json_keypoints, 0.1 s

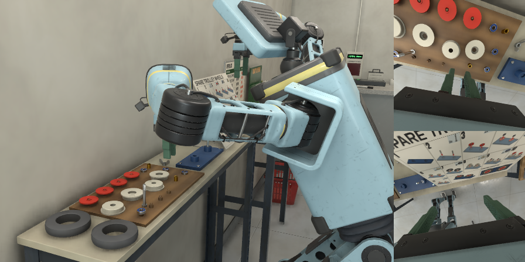R 366 -301 283, 0 0 -100, 0 -100 0, 110. L 410 262 99, 0 -1 -100, 3 -100 1, 24. Base. Camera -41 1190 421, 36 -90 -24, -93 -38 2
{"right": {"points": [366.0, -300.8, 403.0, 365.6, -235.6, 283.1, 365.6, -365.6, 283.0]}, "left": {"points": [410.3, 263.0, 218.9, 410.7, 240.4, 99.1, 409.2, 283.9, 98.8]}, "base": [0.0, 0.0, 0.000]}

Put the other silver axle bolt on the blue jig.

{"right": {"points": [365.4, -300.4, 404.9, 365.4, -235.4, 284.9, 365.4, -365.4, 284.9]}, "left": {"points": [408.5, 314.3, 216.9, 411.1, 291.8, 97.1, 405.4, 335.0, 96.8]}, "base": [-0.1, 0.1, 0.000]}
